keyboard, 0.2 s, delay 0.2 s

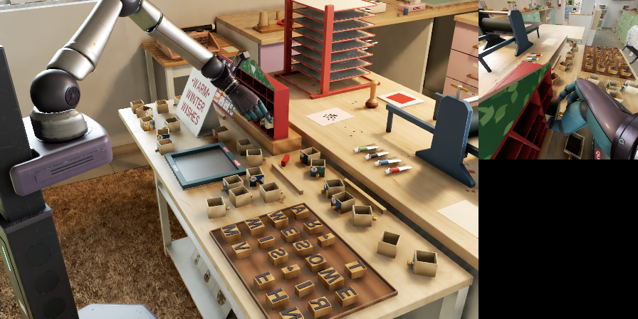R 66 656 1462, 53 81 23, 41 -1 -91, 26, tips 15 18 124, 15 73 125, 6 45 63, -10 42 56, -22 41 51. Base. Camera 788, -1 49 87, 100 3 0

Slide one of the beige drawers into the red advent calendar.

> z11 thumb 0 -2 0 index 0 2 0 middle 0 -1 6 ring 1 -2 4 little 1 -3 4
